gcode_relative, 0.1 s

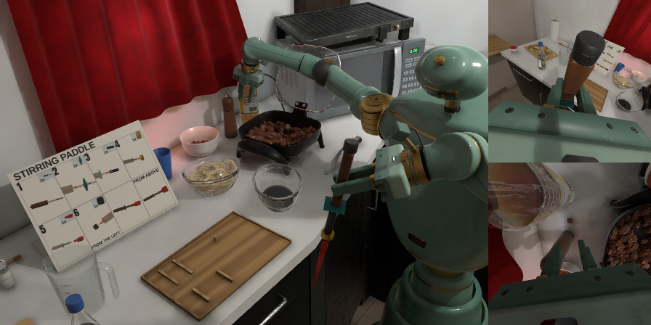R 171 -840 1059, 11 -21 -97, -45 86 -24, 32. L 559 110 1301, 63 -69 -35, -74 -67 -2, 26. Base. Camera 1075 655 1801, -43 -74 -51, -84 54 -8

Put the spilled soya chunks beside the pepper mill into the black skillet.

T1 G91 G1 X-2.0 Y-6.7 Z-6.1 A-0.4 B-0.7 C-0.9 S32.4
T2 G91 G1 X0.0 Y0.0 Z0.0 A0.0 B0.0 C0.0 S0.2
